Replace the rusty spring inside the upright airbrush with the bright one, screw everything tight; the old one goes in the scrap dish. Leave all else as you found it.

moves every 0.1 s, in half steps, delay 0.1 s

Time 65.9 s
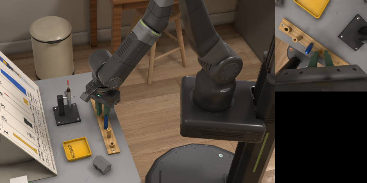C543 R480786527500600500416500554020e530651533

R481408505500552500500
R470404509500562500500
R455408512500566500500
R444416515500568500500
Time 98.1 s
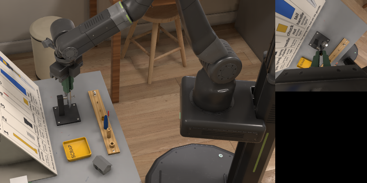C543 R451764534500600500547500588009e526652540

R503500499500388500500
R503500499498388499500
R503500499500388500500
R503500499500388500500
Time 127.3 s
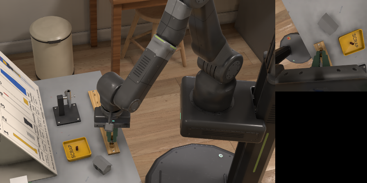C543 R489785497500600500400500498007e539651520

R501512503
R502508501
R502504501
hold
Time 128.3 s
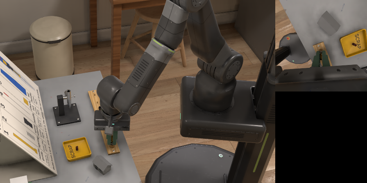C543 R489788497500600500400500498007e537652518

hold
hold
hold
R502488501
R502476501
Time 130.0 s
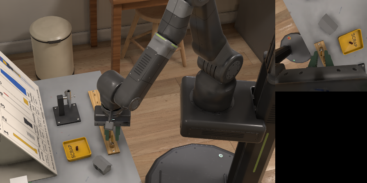C543 R490782497500600500400500498021e540650521

hold
hold
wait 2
R502488501
R502476501
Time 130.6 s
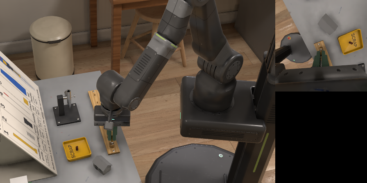C543 R489782497500600500400500498003e540650521

R502468501
R499466502
R488454505500496500500
R472444510500492500500
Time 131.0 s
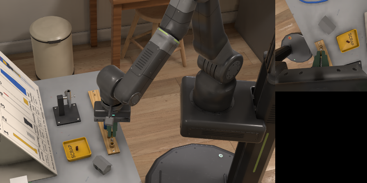C543 R489777497500600500400500498003e543648524

R451438519500488500500
R436438533500484500500
R426444546500480500500
R425452557500480500500
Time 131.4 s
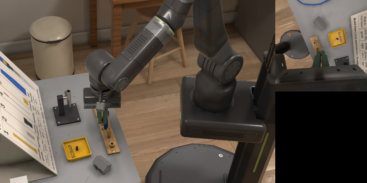C543 R479764501500600500401500489003e544646529

R427458562500480500500
R430462569502480501500
R434468573502480501500
R441474577500482500500
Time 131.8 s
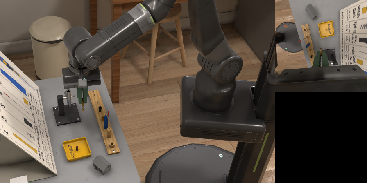C543 R463755514501600500403500474003e539646535

R453482572499484502500
R466490566501488503500
R480498553502492501500
R490506538500494500500
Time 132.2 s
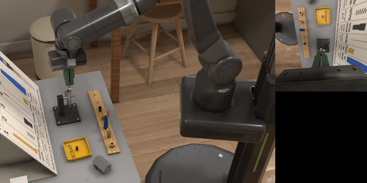C543 R452751529500600500407500463003e533648540

R498512520
R501516507
R502512501502500501500
hold
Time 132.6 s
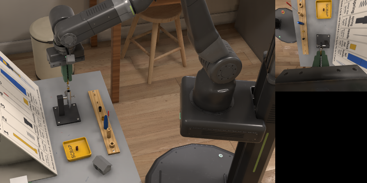C543 R451753534500600500408500460003e531649541

hold
hold
R502502501
R502506501
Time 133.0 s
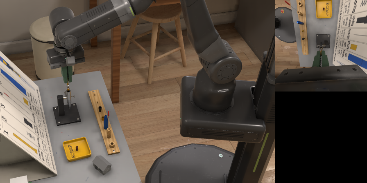C543 R451754534500600500408500460003e531649541

R502506501
R502504501
R504504500
R504504500
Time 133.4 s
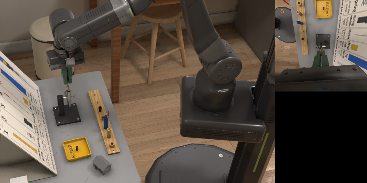C543 R450755534500600500408500460003e530649541

R502504501
hold
R502500501
hold
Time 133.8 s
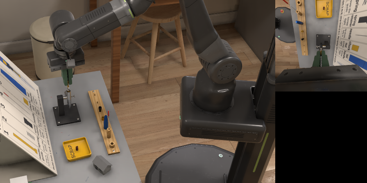C543 R451757534500600500408500460003e530650541

hold
hold
R502510501
R502522501
R502528501
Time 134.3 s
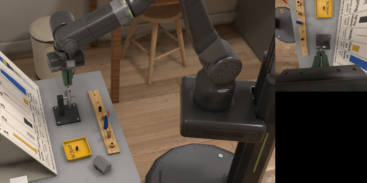C543 R451758534500600500408500460003e529650541

R504524502
R504518502
R502512501
R502508501
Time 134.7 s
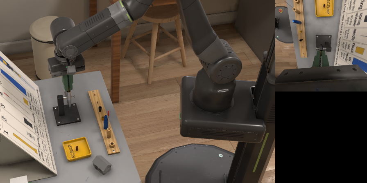C543 R451763534500600500408500460003e527651540

R503504499
hold
R502500501
hold
hold
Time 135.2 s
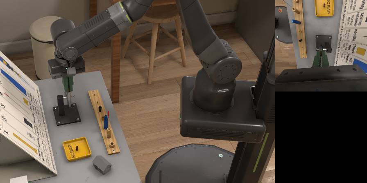C543 R451764534500600500408500460003e526652540

R502498501500500500516
hold
hold
hold
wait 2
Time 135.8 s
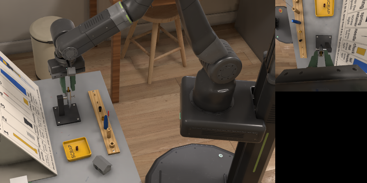C543 R451764534500600500408500460019e526652540

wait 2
R502478501500494500500
R504460502500488500500
R517462502500484500500
R532480504500482500500
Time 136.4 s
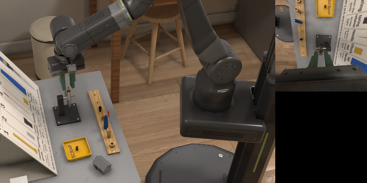C543 R451760534500600500410500456019e528650540

R558500507500476500500
R578518511500468500500
R585542511500460500500
R579564510500454500500
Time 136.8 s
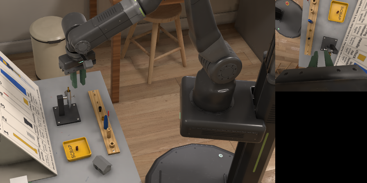C543 R462760535500600500419500441019e536646542

R564580508500456500500
R546584507500460500500
R528580504500466500500
R513570501500472500500
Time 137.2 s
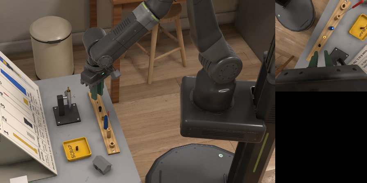C543 R476776537500600500442500418019e536647541

R506552501500482500500
R504536502500490500500
R502516501500494500500
R502504501
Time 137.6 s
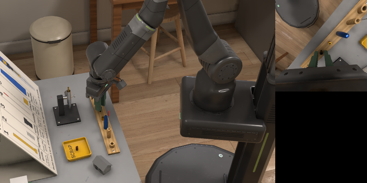C543 R477788537500600500455500410019e527651537

hold
hold
R500498500
R500498500499500502480
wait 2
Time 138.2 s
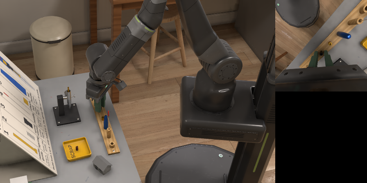C543 R477789537500600500457500410019e527652537

hold
hold
hold
R500478500
R500454500
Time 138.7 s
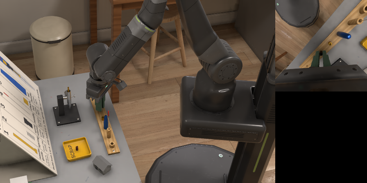C543 R477789537500600500457500410010e527652537

R500440500500494500500
R493436501501486498500
R480428498501480498500
R465422497498474499500
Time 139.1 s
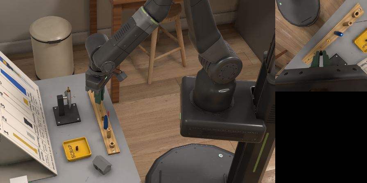C543 R476777537500600500461500408010e535647540

R453420494498470499500
R444426494500470500500
R439436494500470500500
R439446494500474500500
